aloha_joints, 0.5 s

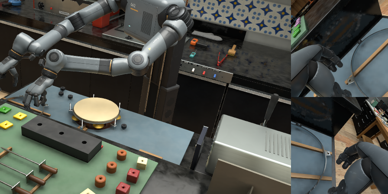R joints 48 33 -49 65 35 -53 41, 742 -201 87, -1 0 -100, 100 1 -1, 56, tips 16 10 124, 27 83 125, 6 83 125, -13 40 67. L joints 51 11 -51 60 11 -72 70, 708 37 92, -1 2 -100, -96 -28 0, 56, tips 17 -11 124, 27 -83 125, 6 -83 125, -13 -40 67. Torso joints 869. Base. Camera 1190 1118 815, -64 -60 -48, -73 67 14
[0.885, 0.199, -0.888, 1.048, 0.194, -1.260, 1.220, 0.58, 0.017, -0.011, 0.124, 0.027, -0.083, 0.125, 0.006, -0.083, 0.125, -0.013, -0.040, 0.067, 0.835, 0.582, -0.858, 1.132, 0.607, -0.930, 0.708, 0.59, 0.016, 0.010, 0.124, 0.027, 0.083, 0.125, 0.006, 0.083, 0.125, -0.013, 0.040, 0.067, 0.869, 0.000, 0.000, 0.000]

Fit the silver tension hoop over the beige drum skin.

[0.903, 0.159, -0.905, 0.890, 0.190, -1.129, 1.243, 0.58, 0.017, -0.011, 0.124, 0.027, -0.083, 0.125, 0.006, -0.083, 0.125, -0.013, -0.040, 0.067, 0.884, 0.480, -0.888, 0.920, 0.614, -0.817, 0.670, 0.58, 0.016, 0.010, 0.124, 0.027, 0.084, 0.125, 0.006, 0.083, 0.125, -0.013, 0.040, 0.067, 0.869, 0.000, 0.000, 0.000]
